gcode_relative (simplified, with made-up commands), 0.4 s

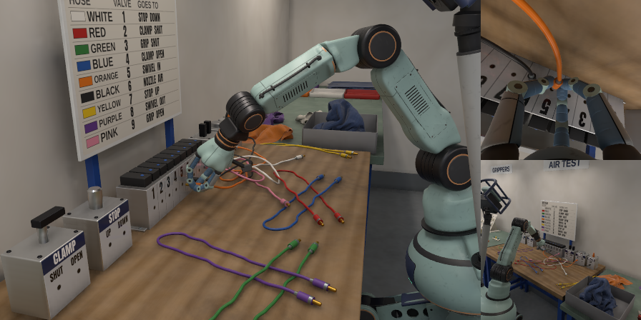R 605 209 52, 57 -8 -82, 14 99 1, 5, tips 0 -19 146, 7 3 145, -3 4 145. Base. Camera 179 1203 461, 28 -91 -30, -96 -29 -1

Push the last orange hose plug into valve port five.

G91 G1 X7.5 Y0.7 Z-0.3 A-0.5 B0.0 C-0.6 S33.8
M100 (thumb) 0.0 1.0 -1.0
M100 (index) -1.5 -1.0 -3.0
M100 (middle) 1.5 -1.0 -3.0
